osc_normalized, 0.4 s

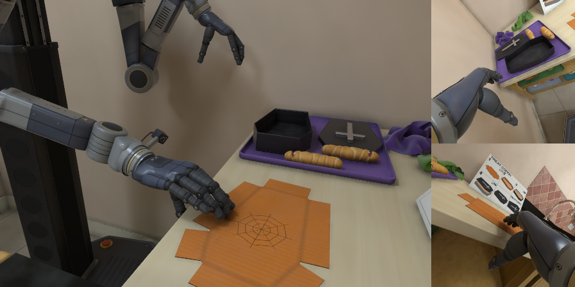R 430 -271 784, 58 -20 -79, 72 -32 61, 96, tips 15 -13 123, 21 106 124, 4 106 125, -13 107 122, -28 105 102. L 370 215 992, 0 0 -100, -100 0 0, 96, tips 15 12 123, 21 -106 124, 4 -106 125, -13 -107 122, -28 -104 102. Base. Camera 527 -710 1102, -16 91 -38, 98 18 2

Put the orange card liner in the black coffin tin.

[-0.002, -0.004, -0.030, 0.000, 0.000, 0.000, -1.00, 0.000, 0.000, 0.000, 0.000, 0.000, 0.000, 0.000, 0.000, 0.000, 0.000, 0.000, 0.000, 0.000, 0.000, 0.000, 0.000, 0.000, 0.000, 0.000, 0.000, 0.000, -1.00, 0.000, 0.000, 0.000, 0.000, 0.000, 0.000, 0.000, 0.000, 0.000, 0.000, 0.000, 0.000, 0.000, 0.000, 0.000, 0.000, 0.000, 0.000]
